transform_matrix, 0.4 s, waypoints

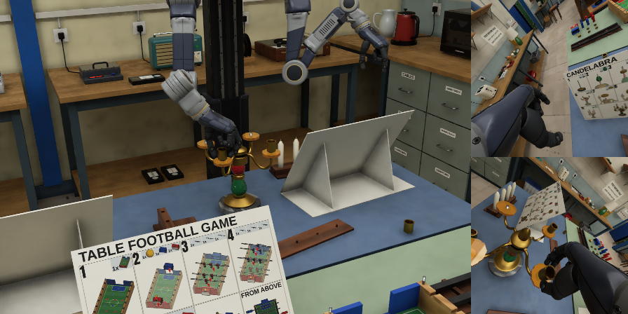R 493 -249 236, 0 0 -100, 26 97 0, 31, tips 14 24 124, 24 70 126, 6 70 125, -10 40 66, -21 39 60. L 302 400 368, 1 0 -100, -88 -47 0, 43, tips 15 -7 124, 15 -87 126, 6 -44 74, -10 -40 66, -21 -39 60. Base. Camera 1809 -740 811, -85 34 -39, 38 92 -3
right matrix: -0.967 0.256 0.003 0.493 0.256 0.967 0.004 -0.249 -0.002 0.004 -1.000 0.236; gripper: 0.031; thumb: 0.014 0.024 0.124; index: 0.024 0.070 0.126; middle: 0.006 0.070 0.125; ring: -0.010 0.040 0.066; little: -0.021 0.039 0.060
left matrix: 0.471 -0.882 0.005 0.302 -0.882 -0.471 0.000 0.400 0.003 -0.005 -1.000 0.368; gripper: 0.043; thumb: 0.015 -0.007 0.124; index: 0.015 -0.087 0.126; middle: 0.006 -0.044 0.074; ring: -0.010 -0.040 0.066; little: -0.021 -0.039 0.060
base: 0.000 0.000 0.000

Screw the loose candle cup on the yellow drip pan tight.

right matrix: -0.966 0.258 0.002 0.493 0.258 0.966 0.003 -0.250 -0.001 0.004 -1.000 0.236; gripper: 0.021; thumb: 0.015 0.032 0.124; index: 0.024 0.062 0.126; middle: 0.006 0.062 0.125
left matrix: 0.471 -0.882 0.005 0.303 -0.882 -0.471 0.000 0.400 0.003 -0.004 -1.000 0.367
